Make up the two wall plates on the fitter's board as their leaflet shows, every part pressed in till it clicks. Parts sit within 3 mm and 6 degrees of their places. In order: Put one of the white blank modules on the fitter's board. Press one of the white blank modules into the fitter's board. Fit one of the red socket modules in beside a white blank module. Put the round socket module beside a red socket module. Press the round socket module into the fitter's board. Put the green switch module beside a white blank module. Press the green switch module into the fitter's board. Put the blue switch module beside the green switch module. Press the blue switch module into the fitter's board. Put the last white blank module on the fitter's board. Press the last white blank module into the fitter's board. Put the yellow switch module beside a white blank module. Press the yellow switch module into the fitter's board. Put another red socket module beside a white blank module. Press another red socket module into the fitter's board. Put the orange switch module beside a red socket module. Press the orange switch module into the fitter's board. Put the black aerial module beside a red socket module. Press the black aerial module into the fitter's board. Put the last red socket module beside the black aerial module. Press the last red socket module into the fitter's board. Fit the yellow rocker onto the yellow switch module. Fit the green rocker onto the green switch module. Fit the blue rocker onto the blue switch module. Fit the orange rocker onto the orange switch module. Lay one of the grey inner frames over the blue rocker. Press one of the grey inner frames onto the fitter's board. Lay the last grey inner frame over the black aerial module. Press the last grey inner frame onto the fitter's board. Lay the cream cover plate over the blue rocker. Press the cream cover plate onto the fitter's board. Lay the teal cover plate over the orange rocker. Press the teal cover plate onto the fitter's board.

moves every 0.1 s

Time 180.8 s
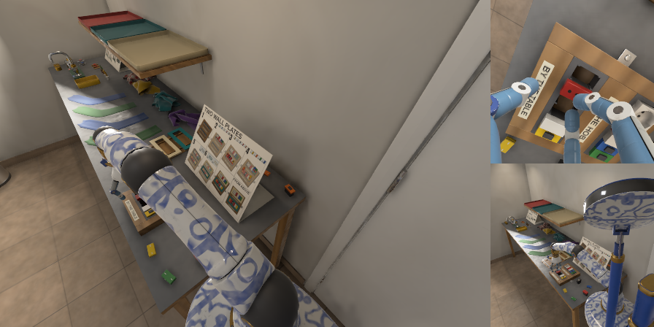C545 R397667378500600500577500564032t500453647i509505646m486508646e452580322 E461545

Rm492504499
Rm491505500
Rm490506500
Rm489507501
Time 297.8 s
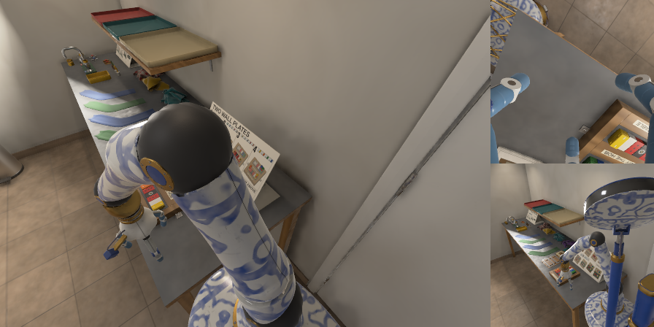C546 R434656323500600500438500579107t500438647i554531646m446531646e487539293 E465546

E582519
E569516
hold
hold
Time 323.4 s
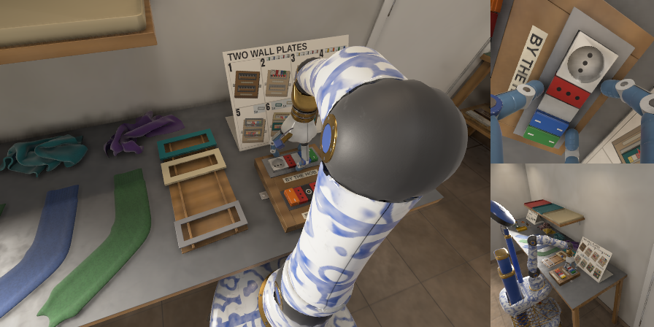C550 R536622357499600501469499595074t500455647i539522646m460523646e529532280 E484550

Ri498502502m505499502
R500504500
R499498500i500500499m500500501
R499491500499500499500m499500500
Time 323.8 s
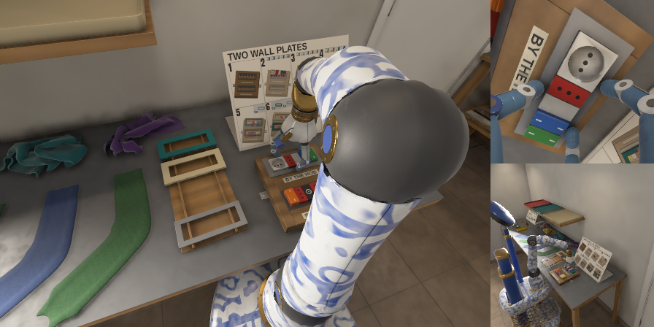C551 R536622357499600501470499595073t500455647i538523647m462522647e529532280 E484550

R500486500m498500499
R501486499m499500499
R500492499
R500497500i500500501
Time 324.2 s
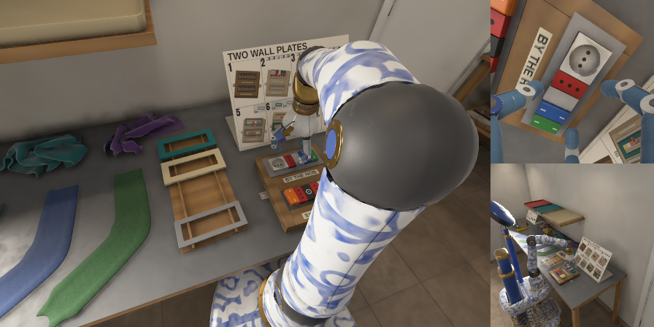C551 R536617357500600500469500595073t500455647i539522646m461522647e529532278 E484550

hold
hold
R490498493t500497500i502501500m498502500
R479496485500499500500t500491500i507504500m493504500
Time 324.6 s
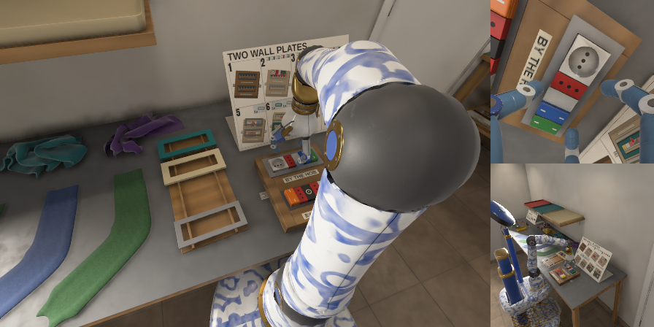C551 R534617356500600500470500595074t500455647i539522647m461522646e529531277 E484550

R469493477t500486500i512507500m488507500
R463493472500499500500t500486500i513508500m487507500
R460494469
R458495468499499501500
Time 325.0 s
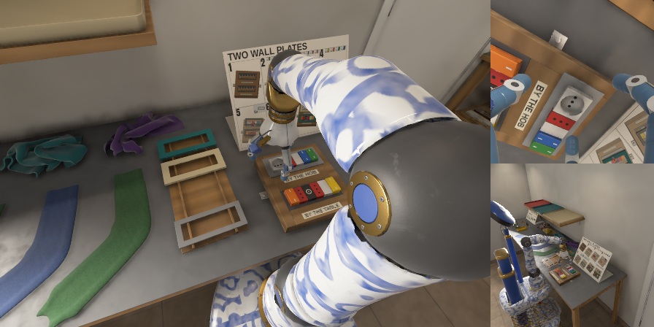C551 R519614344501600501468499595105t500439647i552530647m448530647e531531265 E484550

R458498468499498501500
R457501467
R457504467499499501500
R457506468499499501500
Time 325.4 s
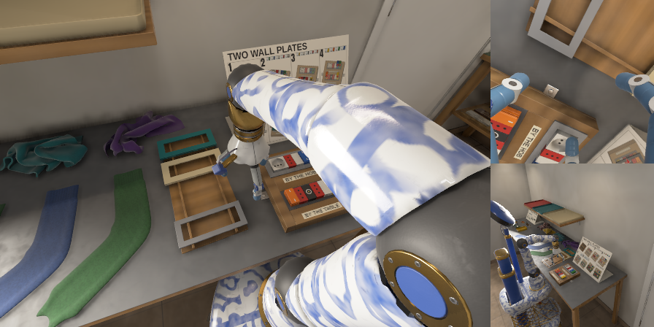C551 R501614330501600501466499594108t500438647i554531647m446531647e533532257 E484550

R458509468499499501500
R458511468499499501500
R459513470499498501500
R463513472
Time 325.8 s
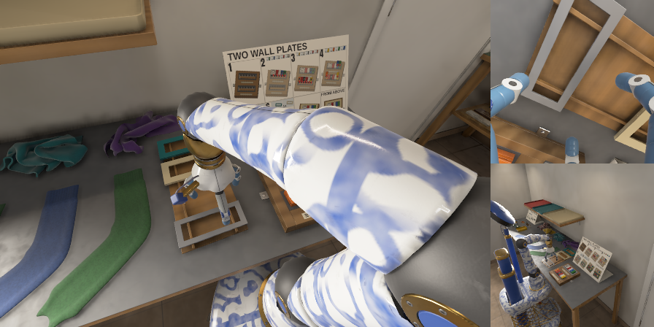C551 R483619316501600501464500593108t500438647i554531647m446531647e533532257 E484550

R471511478
R479508484
R489504492
hold
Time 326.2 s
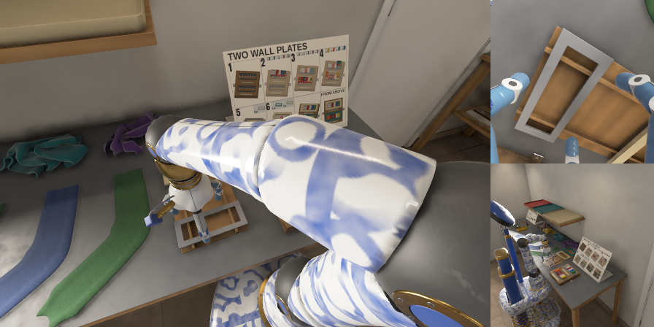C551 R473622309501600500464500593108t500438647i554531647m446531647e531532259 E484550

R499500500
hold
hold
hold
R500510501
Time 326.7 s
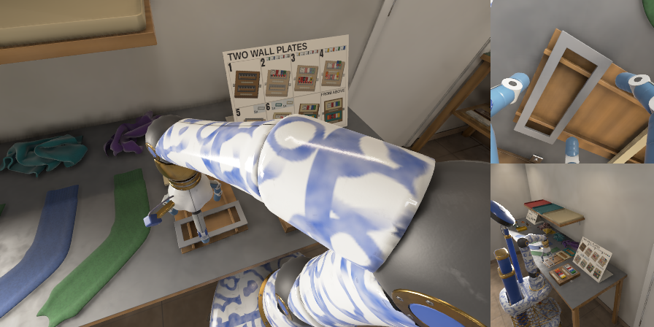C551 R473622309500600500464500593108t500438647i554531647m446531647e531532259 E484550

R501519501
R501519500
R501513499
R501507499
